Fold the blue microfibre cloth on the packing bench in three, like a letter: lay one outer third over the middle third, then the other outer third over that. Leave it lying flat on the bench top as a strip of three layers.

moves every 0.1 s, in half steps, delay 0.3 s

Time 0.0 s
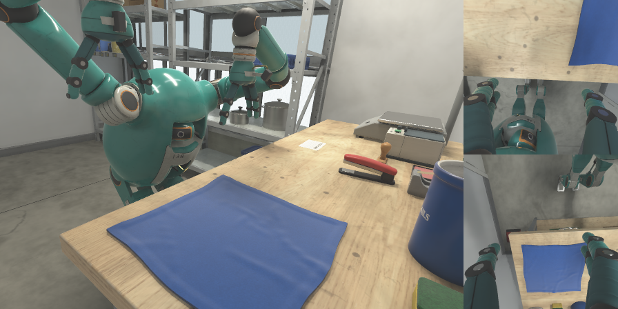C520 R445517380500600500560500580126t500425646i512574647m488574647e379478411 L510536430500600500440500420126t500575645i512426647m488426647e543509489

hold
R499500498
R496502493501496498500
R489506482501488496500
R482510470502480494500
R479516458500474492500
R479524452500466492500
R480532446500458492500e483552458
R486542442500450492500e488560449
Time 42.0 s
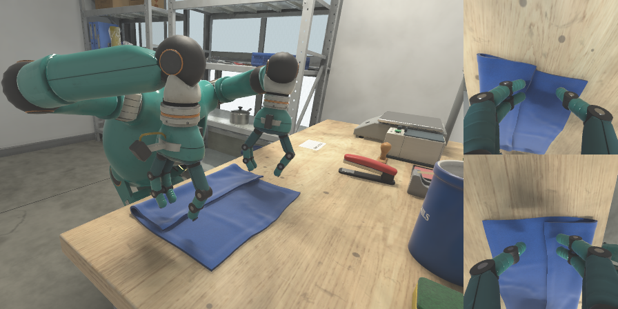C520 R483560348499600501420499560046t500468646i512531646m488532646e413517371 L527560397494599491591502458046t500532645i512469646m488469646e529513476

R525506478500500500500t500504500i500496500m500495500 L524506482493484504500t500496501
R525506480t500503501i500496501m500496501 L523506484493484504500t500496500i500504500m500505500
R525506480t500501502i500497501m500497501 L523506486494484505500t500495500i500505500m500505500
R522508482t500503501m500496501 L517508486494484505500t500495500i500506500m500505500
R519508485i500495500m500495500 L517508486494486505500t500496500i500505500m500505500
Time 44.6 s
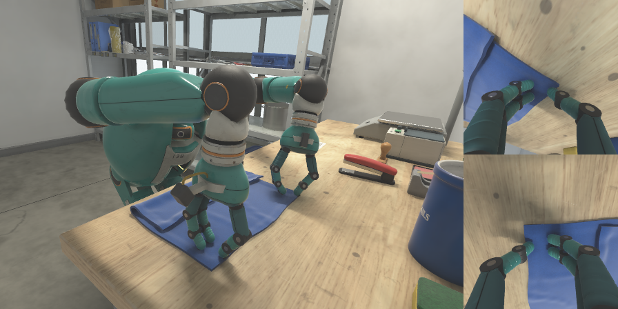C520 R499569335497600502420496560021t500481645i512518646m488519647e438523372 L541568387488595473599511494020t500519645i512481647m488482647e529521474

hold
Rt500499501m500499500
Rm500499499 Lt500503501
Ri500500501 L500508500
Li500501500
R500506500 L501508498
Rt500498501 Lt500503502
hold
R501508498m500500501
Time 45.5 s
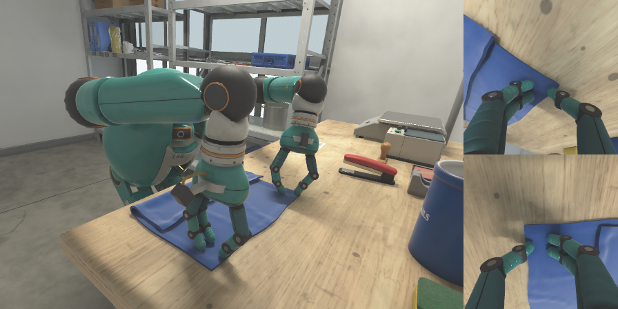C520 R499569335497600502420496560020t500481645i512519647m488518646e438523372 L541568387488595472599511494020t500519645i512481647m488482647e529521474

hold
Lt500504501
R501508498500500500500i500500499
R500508500499500498500m500501500 L501508498501500498500
hold
Rt500500501m500499500 L501508498t500501501m500501500
R501506498500500500500t500505498i500497499m500496499 Lt500496499i500503499m500504499
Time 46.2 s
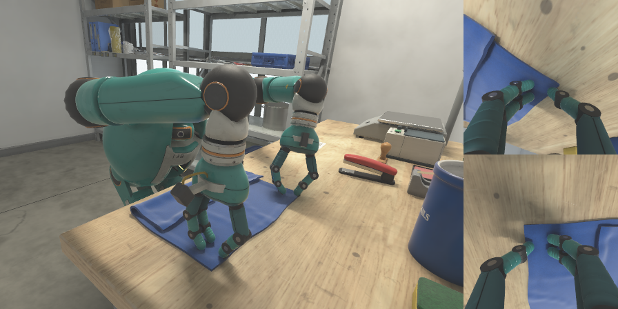C520 R499568335497600502420496560020t500481646i512518647m488518647e438523372 L541568387488595473599511494020t500519645i512482647m488482647e529521474

R501508498t500510496i500493498m500492497 L501508498501500502500t500491497i500507498m500508498
Rt500518492i500486496m500486495 Lt500483493i500513495m500513495
Rt500522489i500482493m500482492 L500508500501502504500t500478490i500518493m500517493
Rt500520490i500483493m500482493 Lt500481490i500518493m500516493
R500504500i500485494 L504506499501500504500t500486493i500516494m500512495
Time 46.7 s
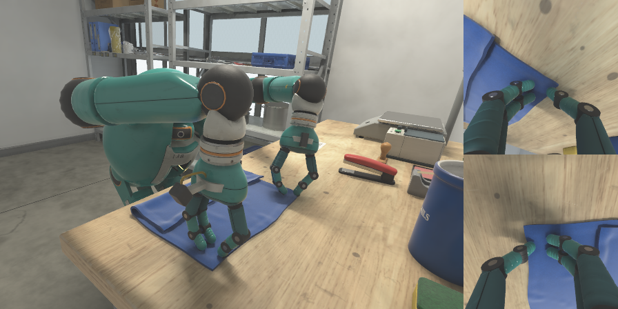C520 R499569335499600501420498560014t500485644i512516645m488515646e436523371 L541568386488595473599511494014t500516644i512483646m488485646e529521474

R500506500t500517491m500484494 L502506499501500504500
Rt500518490i500485493m500483493 L501506498501502504500t500487493i500517493m500509496
R501508498i500485493 L502508499t500485492i500518493m500510496
R501508498m500483492 L500508500501502502500m500510495
Ri500484493 Lt500484491i500519492m500511495
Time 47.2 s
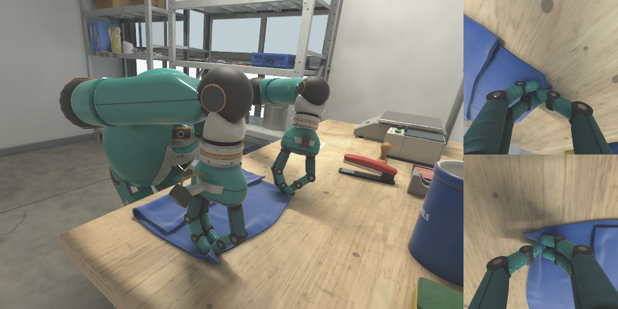C520 R499569335499600501420498560000t500494641i512508644m488508644e436523371 L541569386484595473599515494000t500503640i512490644m488498642e526522472

L500510500t500484490i500520491m500511494
Rt500519489
Lm500511494
L502510499500500500500
Ri500484492
hold
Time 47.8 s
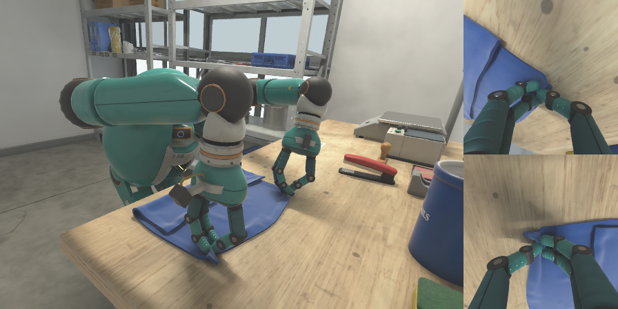C520 R499569335499600501420498560000t500494641i512507644m488508644e436523371 L540569387482595473598517493000t500502641i512490645m488499642e522523470

hold
R501502498 L501504498501502498500e489502495
R501498498 L501500498501502496500e496496499
R498494499498500499500m500482492 L500496500502502494500t500483490
R498490501 L500490500502502492500
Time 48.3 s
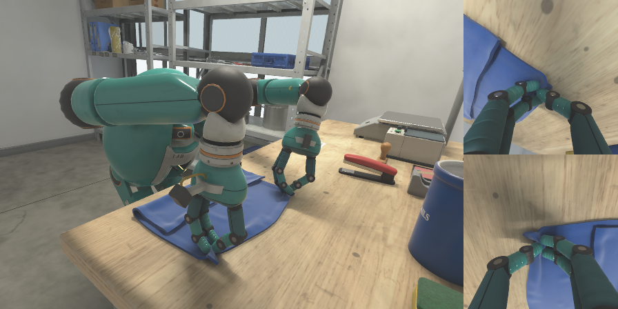C520 R499569335499600501420498560000t500494641i512507644m488508644e436523371 L540569387481594473598517493000t500502640i512490645m488499642e523523471

R498486501499498498500 L498486501500504492500i500520491m500511494e510488507
R496482501 L496484501500504492500m500512494
R497484503499500498500t500520489 L497486503500504492500i500521490
R496486505 L495486503502504492500t500482489
R494484505499500498500m500482491 L495482503502504492500
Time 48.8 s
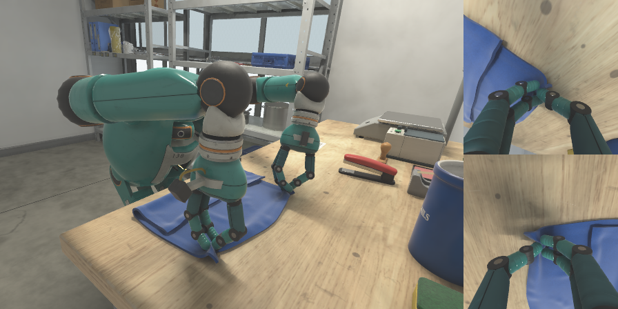C520 R499567335499600500420499560000t500494642i512507644m488508645e435522371 L540567387486596475599512490000t500502641i512490645m488499642e523521471

R494486505499500498500t500520488i500483492m500481491 L493484504500504492500
R494486505499500498500 L493486504500504494500i500521490m500512493
R494488505 L494490505502502494500
R493490502498500499500 L493490502502502494500
R495492503i500483491 L495492503499502496500
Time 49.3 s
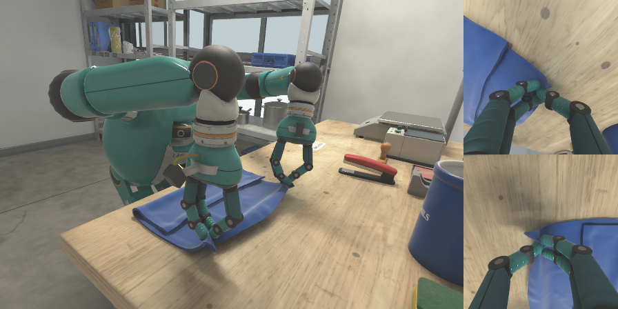C520 R497563336501600499420502560000t500494642i512508644m488508645e432520371 L539563387492597476599504487000t500502641i512491646m488499643e527517474

L497496503501502498500m500513493
hold
hold
hold
hold
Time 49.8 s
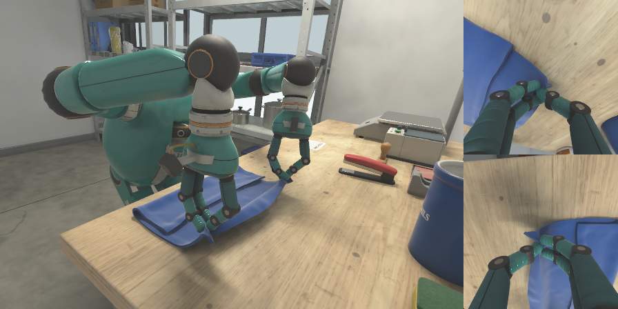C520 R496560337502600498420503560000t500494642i512507645m488508645e430519371 L538560388496597477599500485000t500502641i512491646m488500643e528515475

R497496503497500495500 L498496501497500497500e513486512
R494492505496500493500 L493492502494500492500
R492490506494500492500 L492490506494500492500
R492488506493500489500 L492488506494500492500
R491492508493500489500 L491492508492500491500
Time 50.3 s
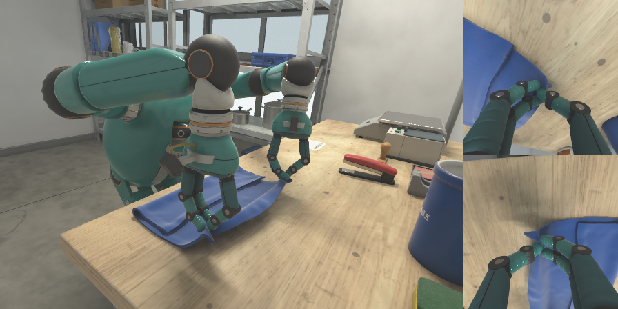C520 R496560337503600497420504560000t500494642i512507645m488508645e429519371 L537560388497597476599500485000t500502641i512491646m488500643e529514476

R489490507493500489500 L489490507492502491500
R489490507493500489500 L489490507492502491500
R489488507493500488500 L489490507492500491500
R489490509491500487500 L489490509490500491500
R486490511491500487500 L486490511491500489500
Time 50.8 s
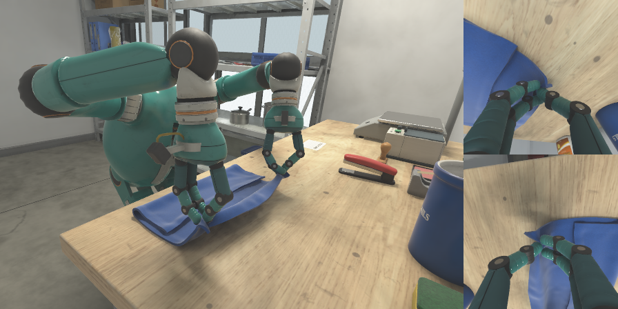C520 R494557339512599490421516559000t500494642i512507645m488508645e419519370 L535557390505595470598490485000t500502641i512491646m488500643e536508482

R486490511491500487500 L486490511491500489500
R485492510491500487500 L485490510491502489500
R485492510489500486500t500521487 L485492510491502489500
R484492512489500486500 L484492512491500489500
R483494514491500487500 L483494514489500488500
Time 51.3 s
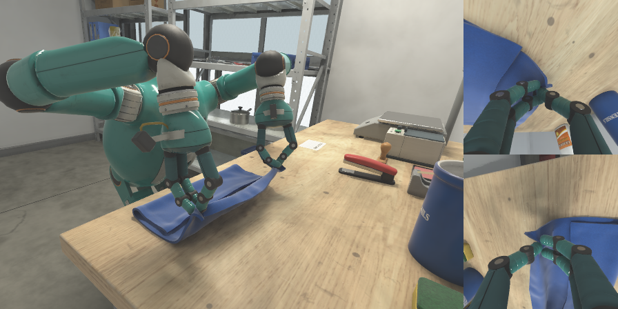C520 R491554341524595482424530557000t500494642i512507645m488508645e408517372 L532554392514591461597479486000t500502641i512491646m488500643e539503488

R483496514492500485500 L484494512489500486500
R481498513490500485500 L482498511489500486500
R480498513489500486500 L481498513489500488500
R481500513489500486500 L483500516491502489500
R481502513489498486500 L483502516491502487500
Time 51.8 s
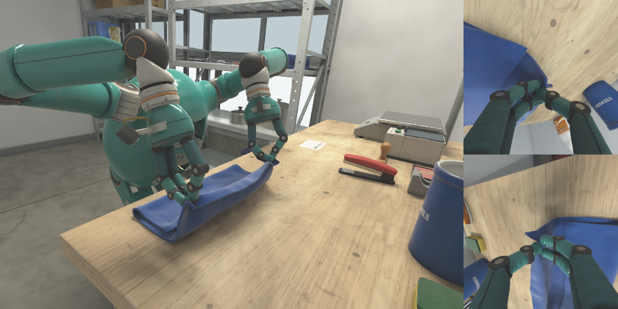C520 R487552344536590473428545554000t500494642i512507644m488508645e395515375 L528552395523585453594467488000t500502641i512491646m488500643e541497492

R482504511490500485500 L481504513489500486500
R482506511490500485500 L481504513489500488500
R482508511491500487500 L483506514491500489500e489482501
R484508512491500487500 L486506513491500487500
R484508512489500486500 L485508510489500486500
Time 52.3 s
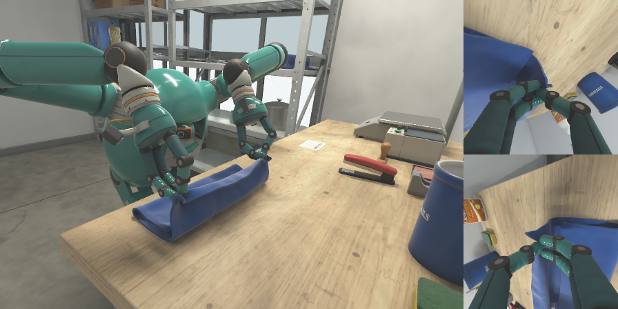C520 R482552348547581464435559548000t500494642i512507644m488507645e381511382 L523552399533576444589455491000t500502641i512491646m488500643e540493495

R484510512489500486500 L485514510491500489500
R487510509491500487500 L486512511491502489500
R489512509491500487500 L488512511491502489500e500510494
R489514507491500487500 L489512509491500489500e503518490
R489514507491500487500 L489512507493500489500
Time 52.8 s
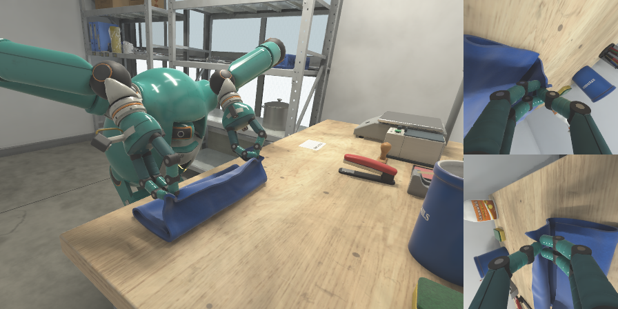C520 R478554351557570457444571542000t500494642i512507644m488507645e372507390 L519554402541567437583445496000t500502641i512491646m488500643e537490494

R490512505491500489500 L490512505493500489500e504520487
R492512506493500489500 L492514506492500491500
R492512506493500489500 L492514506492500491500e506526487
R492514506492500491500 L494512507492500491500
R494512505494500492500 L493510504492500491500
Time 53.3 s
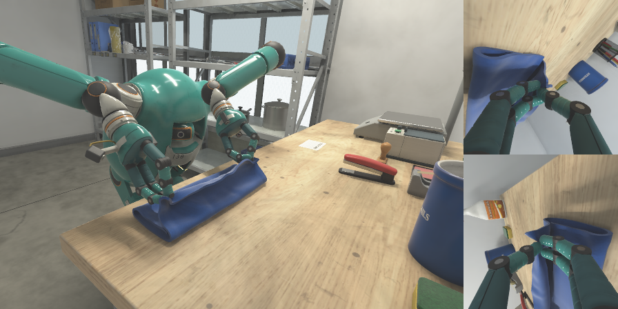C520 R476558353564559451453581535000t500494642i512507644m488507645e367505396 L516557404546557432577436500000t500502641i512491646m488500643e538494492

R495510503496500493500 L494510505493500494500
R497506503497500495500
L499502502
R500500500 L500500500
hold
